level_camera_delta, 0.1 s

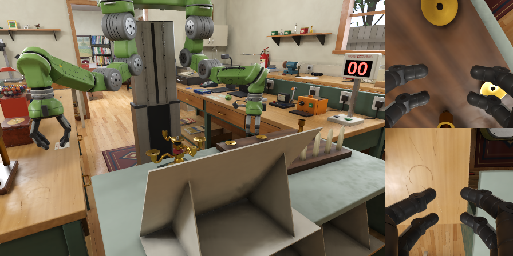R -461 291 713, 0 100 0, 89 0 45, 29, tips 18 -23 147, 18 22 147, -18 22 147, -18 -22 147. L 254 370 966, -2 100 0, 25 1 97, 46, tips 18 31 131, 18 -31 131, -18 -31 131, -18 31 131. Base. Camera 1321, -1 33 94, 100 2 0

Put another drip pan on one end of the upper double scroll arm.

R500500500500500500501t500500499i500500500m500500500r500500500 L536515539500501498501t500501500i500500500m500500500r500500500 B500500500
